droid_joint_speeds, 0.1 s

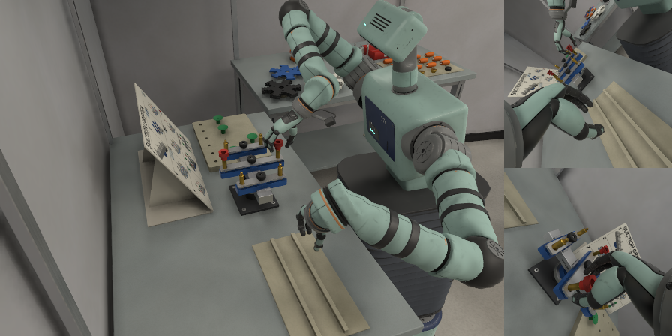R joints 142 41 -99 123 106 -90 125, 426 4 151, 11 -20 -97, 98 21 7, 40, tips 12 13 104, 18 66 105, 3 66 105. L joints 39 82 -1 99 157 -115 -14, 442 356 139, 1 0 -100, -13 99 0, 36, tips 13 -15 104, 18 -64 105, 3 -63 105. Torso joints 179. Base. Camera 656 911 750, -13 -80 -58, -98 18 -3

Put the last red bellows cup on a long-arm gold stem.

[-0.07, 0.08, 0.05, -0.03, -0.01, 0.07, -0.09, 0.50, 0.000, 0.000, 0.000, 0.000, 0.000, 0.000, 0.000, 0.000, 0.000, 0.01, 0.00, -0.01, 0.00, 0.00, 0.00, 0.00, 0.55, 0.000, 0.000, 0.000, 0.000, 0.000, 0.000, 0.000, 0.000, 0.000, 0.000, 0.000, 0.000, 0.00]
